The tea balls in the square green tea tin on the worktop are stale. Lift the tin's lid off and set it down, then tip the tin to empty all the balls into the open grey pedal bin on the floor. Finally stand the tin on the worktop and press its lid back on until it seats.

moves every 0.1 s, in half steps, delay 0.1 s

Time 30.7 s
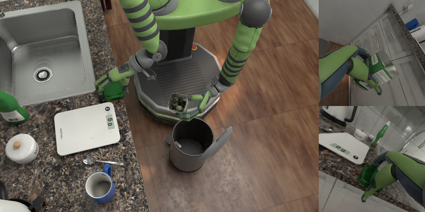C561 R462733396470595492408469475086t515490646i523591644m506591643e471604439 L529779409402519503497468595081t515507645i523412644m505411644e588670438

R500500502t500504500i500501500m500501501e498504494 L573602549516500490500e526574498
Rt500499498i500502500m500502500 L575604549516500488500e530574500
Rt500496497i500502500m500503500 L575604549518500488500e532574502
Rt500499500i500506500m500507500 L573602549518500488500t501478504i499521498e528576506
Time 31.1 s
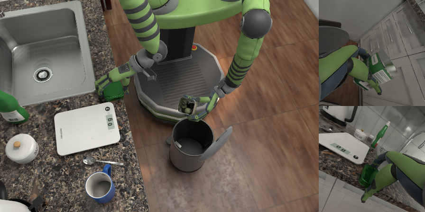C561 R462733396469595492408468475089t515489646i523593644m506593644e471605438 L540795416403524505495460592081t515507645i523412644m505411644e592682437

Rt500492498i500508500m500507500 L573602549518498488500e524580510
R500494502t500496497i500503500m500503500 L573602549516498490500e530578512
R502476502t500493498i500502500m500501500 L575604549516498488500e530580516
R502452502t500498500i499500500 L573602549516500488500e530580518
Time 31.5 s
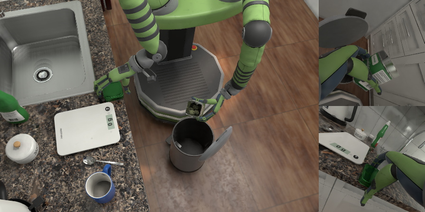C561 R462734396470595492408469475103t515482643i524601644m506601644e470605438 L553813424405530508492451587080t515507645i523412644m505411644e597695439

R502426502i500501500 L569596547516500488500e526574520
R500414502t500500499 L563586543514500490500
R500422502 L552572535512500492500e538554520
R502438502 L540554524508498494500e548540517
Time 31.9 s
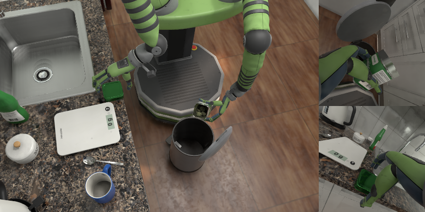C561 R462724396470595492408469475106t515480642i523601644m506601644e468599446 L567832432407535511488443581080t515507645i523412644m505411644e602708442

R502464502 L524532514e540522510
hold
L504500504500500498500
hold
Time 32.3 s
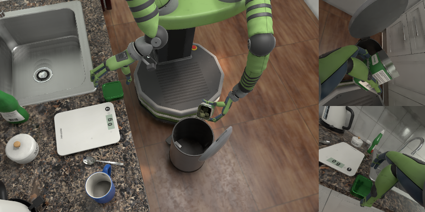C561 R462716396470595492408469475106t515480643i523601644m506601644e467595452 L572840436408537512486440579080t515507645i523412644m505411644e609713444

L500498502
hold
hold
Lt501480504m501512499
L500500500
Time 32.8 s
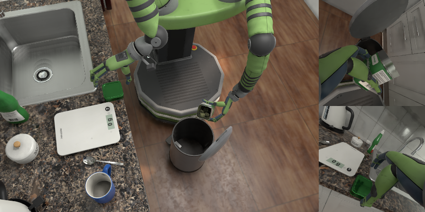C561 R462716396470595492408469475106t515480643i523601644m506601644e467595452 L572840436408538512486440579080t515507645i523412644m505411644e609713444

hold
hold
hold
L492504502506496504500
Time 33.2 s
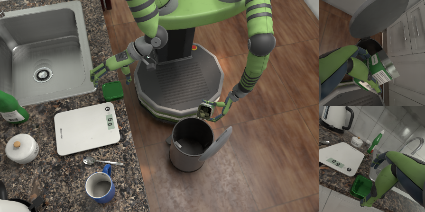C561 R462716396470595492408469475106t515480643i523601644m506601644e467595452 L572840436408538512486440579079t515506646i523412644m506412644e609713444

L484510502512490506500
L470520504520480512500
L460528504524474514500
L452534503528470518500
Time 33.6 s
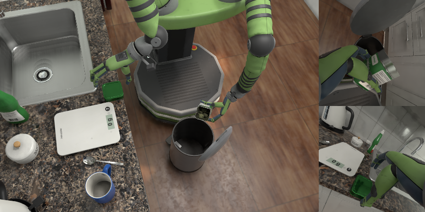C561 R462716396470595492408469475106t515480643i523601644m506601644e467595452 L569842436406533508483434573079t515506646i523412644m506412644e609715445

L450536505530468518500
L450534503532468518500
L450532505532466518500e494540522
L452526501532468518500
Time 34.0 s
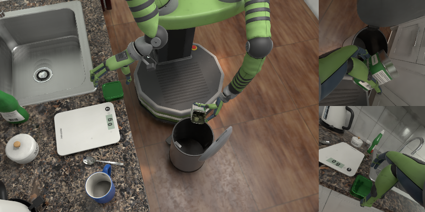C561 R462716396470595492408469475106t515480643i523601644m506601644e467595452 L561847436403523497480422559079t515506646i523412644m506412644e610722448

L456520499532468518500
L462508496532468518500
L466502494532466518500
L470494492532466518500
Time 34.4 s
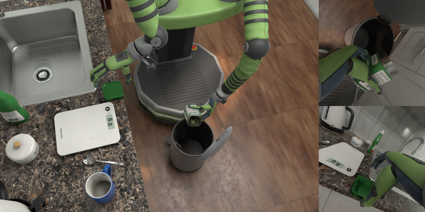C561 R462716396470595492408469475106t515480643i523601644m506601644e467594452 L553851435403515483479410539079t515506646i523412644m506412644e609727451

L470492490532468518500
L472490488532470518500
L476490486530470518500e522500502
L480488484530470518500e536502504
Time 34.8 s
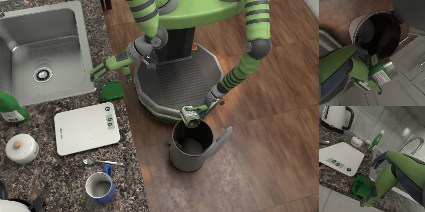C561 R462716396470595492408469475106t515480643i523601644m506601644e467594452 L548850432407509465485402515079t515506646i523412644m506412644e612727451

L482484482528470516500t502481503e542502507
L484482482528472516500e548502509
L484482480528472516500e550502513
L486482480528472518500e546504513
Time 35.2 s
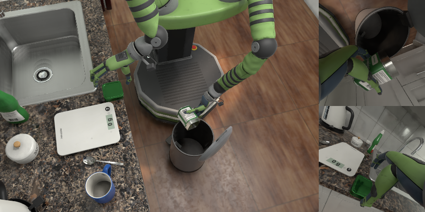C561 R462716396470595492408469475106t515480643i523601644m506601644e467594452 L545847428414507450493400496080t515507645i523412644m506412644e618727452

L486482478528472518500e548508517
L490482478528472518500e550510521
L492482478530472516500e558516529
L496484476530472516500e558518533
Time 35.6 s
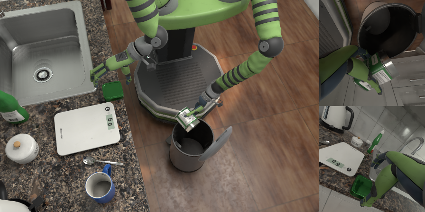C561 R462716396470595492408469475106t515480643i523601644m506601644e467595452 L543845423422509438506402480080t515507645i523412644m506412644e626729455

L498484476528472516500e556522537
L498484474528470518500e550524539
L498482474528470518500e544524537
L498484474530470518500e538522536
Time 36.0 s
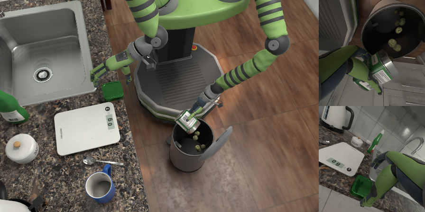C561 R462716396470595492408469475106t515480643i523601644m506601644e467595452 L543843419431513428517407467080t516507645i523412644m506412644e635732460

L500486474530470518500e532522534
L504488474530470518500m499510499e528522534
L506488474530468518500e524520530
L506488474530468518500e518516524
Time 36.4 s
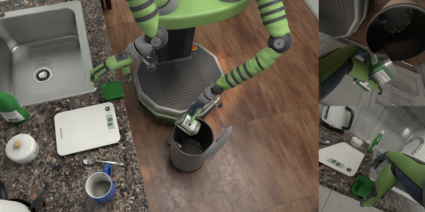C561 R462716396470595492408469475106t515480643i523601644m506601644e467594452 L544841413445521419536418455080t516507645i523412644m506412645e641735466

L506488474530470518500e512510516
L506490476528474516500
L506492480522478514500
L504494486514486510500
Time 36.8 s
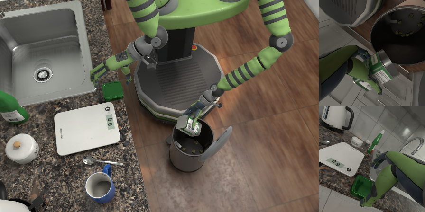C561 R462716396470595492408469475106t515480643i523601644m506601644e467594452 L546840409457530415551431449080t516507645i523412644m506412645e643737469

hold
L500496500502498502500
L500498502t500480503m500510498
L500498502
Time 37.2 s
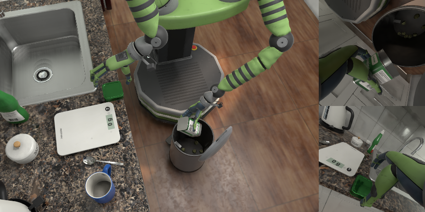C561 R462716396470595492408469475106t515480643i523601644m506601644e467594452 L546840407460533415556435449080t516507645i523412644m506412645e644737469

hold
hold
hold
hold
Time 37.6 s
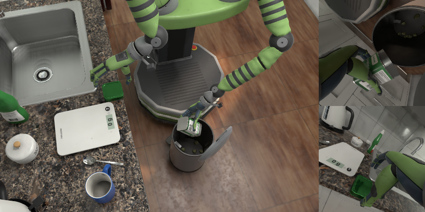C561 R462716396470595492408469475106t515480643i523601644m506601644e467594452 L546840407460533415556435449081t515508644i523412644m506412645e644737469

R498520502 L502496508492506496500
R496542500 L502494514486514490500
R494568498 L504494524476522486500
R496576498 L504492526472528484500
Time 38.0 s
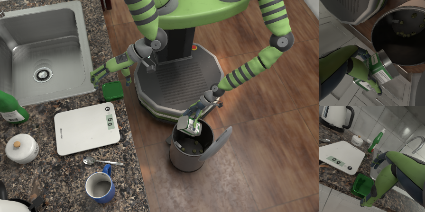C561 R461720396470595492408469475106t515480643i523601644m506601644e468596450 L546840409457530415552431450081t515508644i523412644m506412645e644737469

R498572500 L506494530468532482500
R500556502 L506490530468532482500
R500532502 L506492530468532480500
R500514502t500504500i500497500m500497500 L506490530468532482500
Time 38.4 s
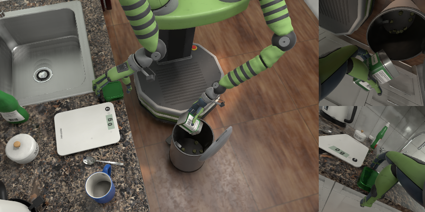C561 R461732395470595492408469475106t515480643i523601644m506601644e470603440 L547838414445520419536418455081t515508644i523412644m506412645e646736470

Rt500505503i500495500m500495500 L504490528468532482500
Rt500505502i500495500m500495500 L504490528468532482500
Ri500495500m500495500 L504490528468532480500
Rt500502500i500495500m500495500 L506490528468532480500
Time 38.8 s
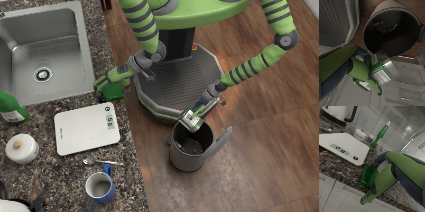C561 R461733395470595492408469475095t515486645i523596644m506596644e470604439 L547836419432513428519408466081t515508644i523412644m506412645e648734469

Ri500495500m500495500 L506490526468532482500
Rt500504498i500495500m500495500 L504490526468532482500
Ri500495500m500495500 L504488526466532482500
Rt500505500i500499500m500499500 L502484526466530482500
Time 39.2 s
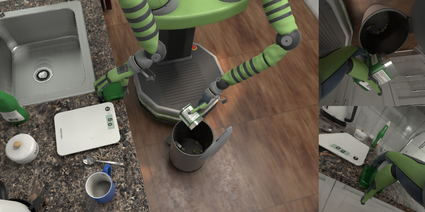C561 R461733395470595492408469475092t515484643i523591644m506591644e470604439 L547835424421508440503402482081t515508644i523412644m506412645e648731466

Rt500514506i499491500m500494499 L498476522466528480500e478460460
Rt500525508i499482499m500489498 L492466518466526480500e469450448
Rt501533507i498476498m500485498 L482450510464524478500
Ri498476497 L476438506462522478500
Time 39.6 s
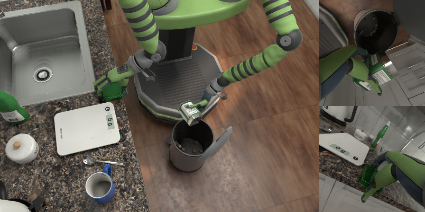C561 R461733395470595492408469475086t515491646i523591644m506592644e470604439 L546831428413507452490400503081t515508644i523412644m506412645e645724460

Rt501526504i498476497m499485498 L466418498460516478500
R500496504m499485497 L456404491458512477500e437420437
R500480504 L448390483458508477500e429414439
R500458502 L442380477458504477500e425414445
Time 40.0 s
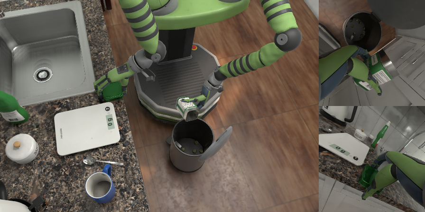C561 R461733395470595492408469475081t515494648i523590644m506591644e470604439 L540817428409509459479406527081t515508644i523412644m506412645e637713450

R500426500 L438374475458502479500e429414453
R498402500504500498500 L438374473460500482500e428420461
R494384498508500496500 L438374473460500482500e428422467
R490376496510500494500 L438372473460498482500e432422473
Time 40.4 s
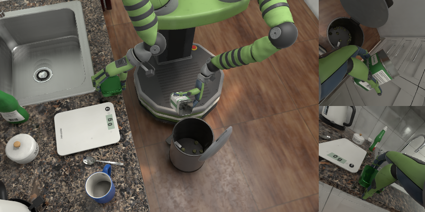C561 R461721395470595493408470475082t515494647i523590644m506590644e468598446 L530797423410510458469418548081t515508644i523412644m506412645e624698441

R486374496514500492500 L438372473460498482500e430424479
R486376494514500492500 L438372473460498482500e432422483
R486390494516500492500 L438374473460500482500e428424489
R488406494514500492500e483480558 L438374473458500481500e430422493
